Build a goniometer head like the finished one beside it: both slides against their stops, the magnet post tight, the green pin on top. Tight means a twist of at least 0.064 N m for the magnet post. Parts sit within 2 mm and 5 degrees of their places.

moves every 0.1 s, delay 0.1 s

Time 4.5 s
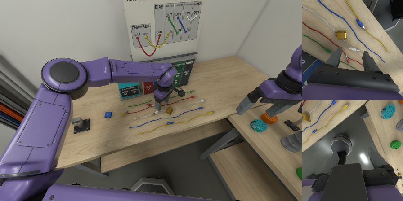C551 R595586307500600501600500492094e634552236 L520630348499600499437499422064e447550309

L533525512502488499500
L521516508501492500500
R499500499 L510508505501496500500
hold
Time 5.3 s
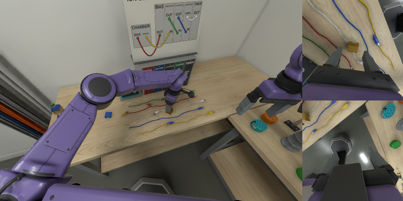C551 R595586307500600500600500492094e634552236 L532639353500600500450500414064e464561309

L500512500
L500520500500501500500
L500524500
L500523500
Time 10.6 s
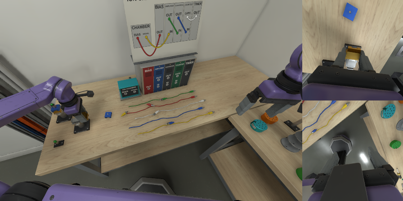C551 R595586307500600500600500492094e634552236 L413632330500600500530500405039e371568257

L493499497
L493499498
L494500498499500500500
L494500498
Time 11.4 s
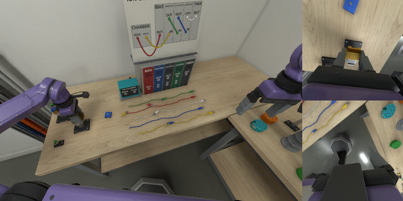C551 R595586307500600500600500492094e634552236 L408632329500600500530500405039e370574254

L494500497
L493500498
L494500498
L493500498
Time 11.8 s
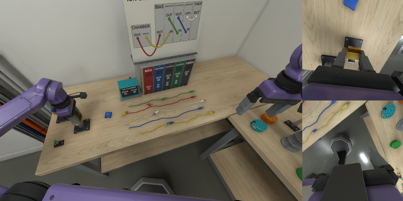C551 R595586307500600500600500492094e634552236 L406632328500600500530500405039e370579252

L494500497e500506496
L493500498e500505496
L494500498e499504494
L494500498
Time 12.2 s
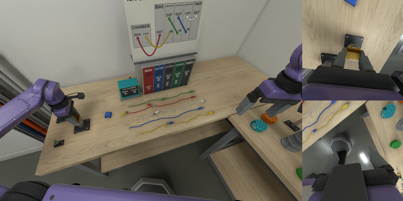C551 R595586307500600500600500492094e634552236 L404632327500600500530500405039e370581250

L500499500
L500500500
hold
L500500500
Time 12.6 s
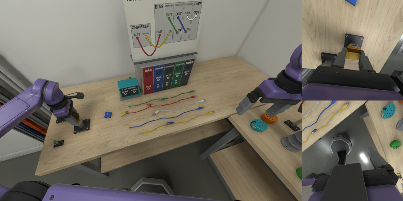C551 R595586307500600500600500492094e634552236 L404632327500600500530500405039e370581250

hold
hold
L500500500500500500520
hold
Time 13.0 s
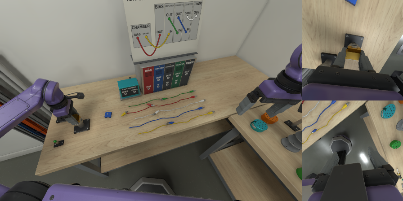C551 R595586307500600500600500492094e634552236 L403632327500600500530500405041e370581250

hold
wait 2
L500494500
L500486500
L503474502500497500500
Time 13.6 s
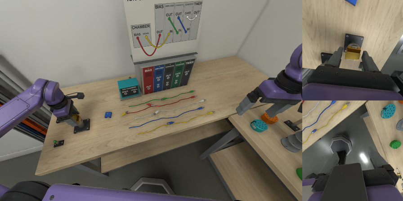C551 R595586307500600500600500492094e634552236 L404631327500600500530500405059e370580250

L509465505500492500500
L523469512500480500500
L538482520500466500500e509445532
L550497527500455500500e517440542
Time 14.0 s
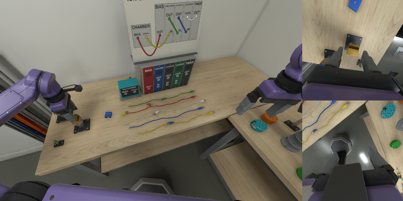C551 R595586307500600500600500492094e634552236 L409620330500600500544500410059e371568257

L555507529500449500500e525452550
L551520527500448499500
L543534523500449499500
L533541517501454499500
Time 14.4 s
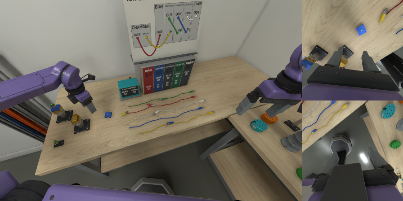C551 R595586307500600500600500492094e634552236 L427624340499600499588501453059e380554274

L524540513501461499500
L517531509501471499500
L511522506501480499500
L507513503501488499500
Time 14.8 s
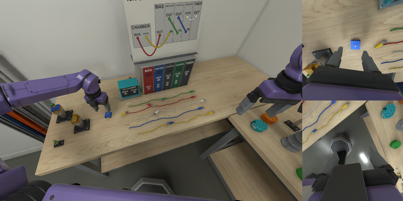C551 R595586307500600500600500492094e634552236 L436637344499600499600500497059e386556283

L503507501
hold
hold
hold
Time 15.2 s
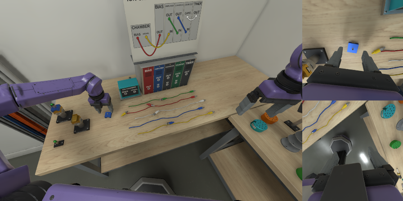C551 R595586307500600500600500492094e634552236 L437639345500600500600500505059e386557284

L500505500
L500512500
L500519500
L500523500
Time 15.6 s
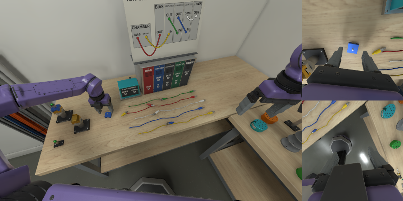C551 R595586307500600500600500492094e634552236 L437641345500600500600500505059e386557284

L500522499
L500517499
L501509500
hold
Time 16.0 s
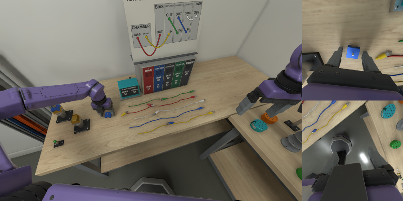C551 R595586307500600500600500492094e634552236 L437649345500600500600500505059e387560286

hold
L500500500
hold
L499500500500500500460
L500500500500500500460
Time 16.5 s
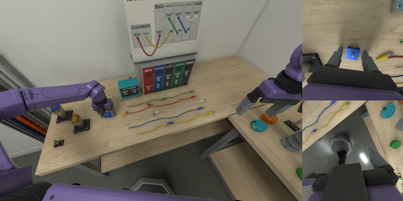C551 R595586307500600500600500492094e634552236 L437650345500600500600500505059e387560287

L500500500500500500460
L500500500500500500490
L500500500500500500490
L500500500500500500490
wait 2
L500498500
L500491500
L499480499
